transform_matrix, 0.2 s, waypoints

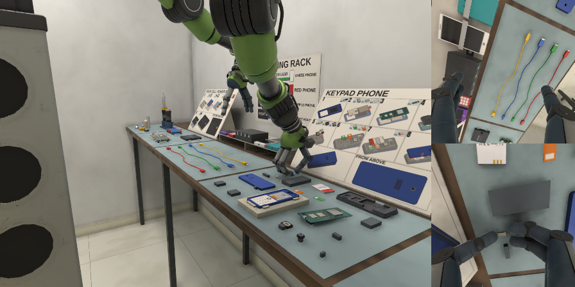R 568 -60 7, -1 0 -100, -94 33 1, 16, tips 0 -17 129, 12 16 131, -12 16 130. L 638 239 186, 0 0 -100, -100 0 0, 126, tips 0 75 145, 12 -74 147, -12 -74 147. Base. Camera -132 -477 280, 66 72 -21, 74 -68 -2
right matrix: -0.330 -0.944 -0.005 0.568 -0.944 0.330 0.001 -0.060 0.000 0.005 -1.000 0.007; gripper: 0.016; thumb: 0.000 -0.017 0.129; index: 0.012 0.016 0.131; middle: -0.012 0.016 0.130
left matrix: 0.000 -1.000 -0.002 0.638 -1.000 0.000 0.000 0.239 0.000 0.002 -1.000 0.186; gripper: 0.126; thumb: 0.000 0.075 0.145; index: 0.012 -0.074 0.147; middle: -0.012 -0.074 0.147
base: 0.000 0.000 0.000

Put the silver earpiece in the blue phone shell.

right matrix: -0.329 -0.944 -0.006 0.569 -0.944 0.329 0.002 -0.061 0.000 0.007 -1.000 0.003; thumb: 0.000 -0.017 0.130; middle: -0.012 0.015 0.130
left matrix: 0.000 -1.000 -0.003 0.638 -1.000 0.000 0.000 0.239 0.000 0.003 -1.000 0.186
